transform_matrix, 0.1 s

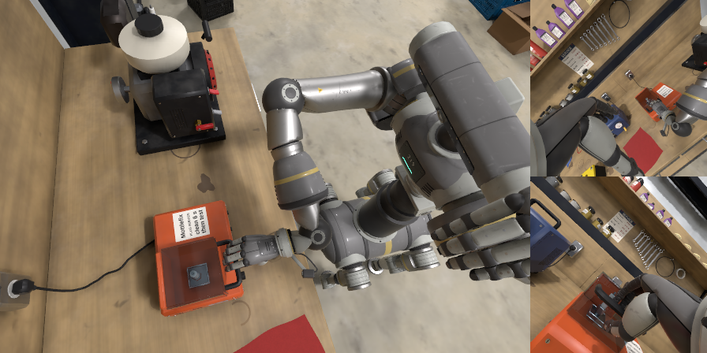R 647 107 165, 68 0 -74, 74 0 68, 25, tips 13 19 104, 18 58 105, 4 56 105, -10 56 102, -22 58 92. L 384 197 574, 0 0 -100, -100 0 0, 81, tips 13 10 103, 18 -89 104, 3 -89 105, -11 -90 102, -24 -88 86. Camera 632 211 837, -15 -42 -90, -97 25 5
right matrix: -0.006 0.737 0.676 0.647 1.000 0.004 0.004 0.107 0.000 0.676 -0.737 0.165; gripper: 0.025; thumb: 0.013 0.019 0.104; index: 0.018 0.058 0.105; middle: 0.004 0.056 0.105; ring: -0.010 0.056 0.102; little: -0.022 0.058 0.092
left matrix: 0.000 -1.000 0.001 0.384 -1.000 0.000 0.000 0.197 0.000 -0.001 -1.000 0.574; gripper: 0.081; thumb: 0.013 0.010 0.103; index: 0.018 -0.089 0.104; middle: 0.003 -0.089 0.105; ring: -0.011 -0.090 0.102; little: -0.024 -0.088 0.086

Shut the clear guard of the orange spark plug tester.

right matrix: -0.006 0.737 0.675 0.647 1.000 0.004 0.004 0.107 0.000 0.675 -0.737 0.165; gripper: 0.028; index: 0.018 0.060 0.105; middle: 0.004 0.058 0.105; ring: -0.010 0.060 0.102; little: -0.023 0.062 0.092
